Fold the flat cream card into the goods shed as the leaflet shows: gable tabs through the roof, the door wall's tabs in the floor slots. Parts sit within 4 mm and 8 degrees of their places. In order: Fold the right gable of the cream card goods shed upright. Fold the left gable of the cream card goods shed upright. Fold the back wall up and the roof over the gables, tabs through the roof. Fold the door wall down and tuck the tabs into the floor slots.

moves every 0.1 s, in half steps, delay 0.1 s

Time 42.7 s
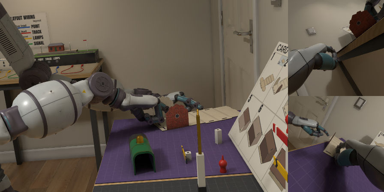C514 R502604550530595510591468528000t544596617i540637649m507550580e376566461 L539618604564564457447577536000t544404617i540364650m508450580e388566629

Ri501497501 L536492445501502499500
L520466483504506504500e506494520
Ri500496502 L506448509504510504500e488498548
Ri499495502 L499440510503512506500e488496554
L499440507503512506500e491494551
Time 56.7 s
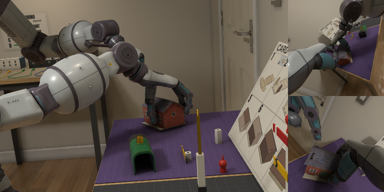C514 R515589549515599505594484531086t521502654i530605654m506611654e397558462 L490572590517598486429522567000t545404617i540364650m508450580e377541686

R492396491501498493500t500490499i500514500m500510500 L513486550
R485398482503494492500t501488498i500517500m500511500 L506496520497504500500
R478402466506490489500t501491498m500511500e497476441
R475410457506488486500i500506500m500510500
R482442467i500503500
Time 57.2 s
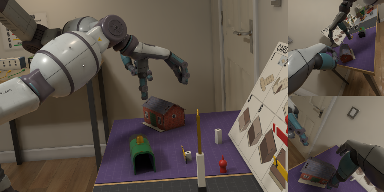C514 R512564545523597509591475534116t522488652i530625654m506626654e398555455 L492570598517597482433525570000t545404617i540364650m508450580e376533694

R492480489i500504499
Rt500499500
R503502503i500502499
hold
hold
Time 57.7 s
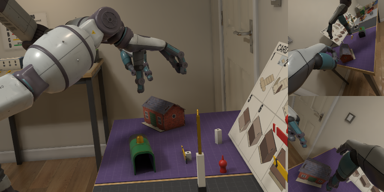C514 R510559542526596510589472536119t521486652i530629653m506630654e397553449 L492570598517597482433525570000t545404617i540364650m508450580e376533694

L497500497
R500500497 L497500497
hold
hold
hold
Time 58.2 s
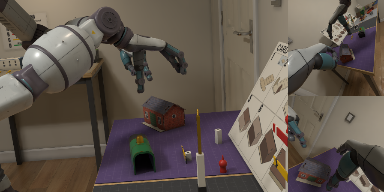C514 R510559542525596510589473536119t521486652i530629653m506630654e397552449 L492570597517597482433525570000t545404617i540364650m508450580e376533694

hold
hold
hold
hold
hold
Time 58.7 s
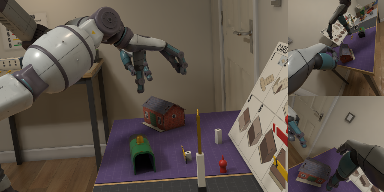C514 R510559542525596510589473536119t521486652i530629653m506630654e397552449 L492570597517597482433525570000t545404617i540364650m508450580e376533694

hold
hold
hold
hold
hold
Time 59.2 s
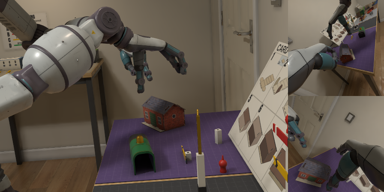C514 R510559542525596510589473536119t521486652i530629653m506630654e397552449 L492570597517597482433525570000t545404617i540364650m508450580e376533694

done
